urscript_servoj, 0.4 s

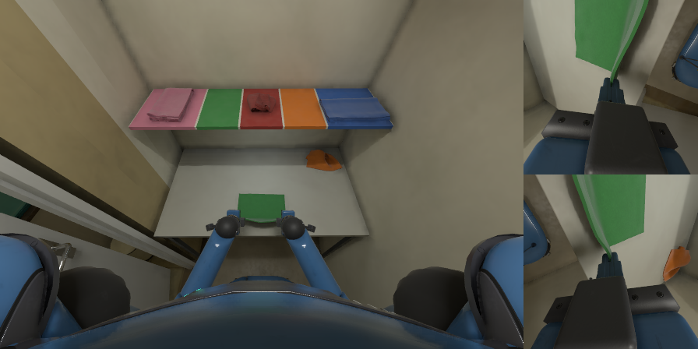R joints -27 -18 120 -14 -76 -62, 405 -106 924, 49 0 -87, 87 -1 49, 3. L joints -24 -18 120 -12 -75 -66, 407 114 923, 49 -1 -87, -87 1 -49, 3. Torso joints 780. Base. Head 0 54. Camera 103 0 1696, 58 0 -81, 0 -100 0
servoj([-0.4743, -0.3128, 2.0975, -0.2371, -1.3254, -1.0830]) # right
rq_move(247) # right
servoj([-0.4271, -0.3190, 2.0982, -0.2023, -1.3084, -1.1517]) # left
rq_move(246) # left
set_torso([0.780])
set_base([0.000, 0.000, 0.0000])
set_head([0.0012, 0.9479])

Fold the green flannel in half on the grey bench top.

servoj([-0.3417, -0.0525, 1.9550, -0.0958, -1.6587, -1.2340]) # right
rq_move(255) # right
servoj([-0.3121, -0.0517, 1.9546, -0.0740, -1.6554, -1.2901]) # left
rq_move(254) # left
set_base([0.000, 0.000, -0.0002])
